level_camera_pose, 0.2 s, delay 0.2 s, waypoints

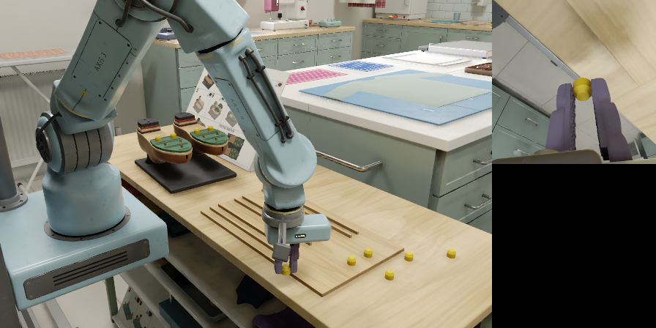R 57 450 656, 0 100 0, 99 0 12, 14. Base. Camera 1258, 0 37 93, 100 1 0
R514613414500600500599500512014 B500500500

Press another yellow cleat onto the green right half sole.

R514609415500600500599500513000
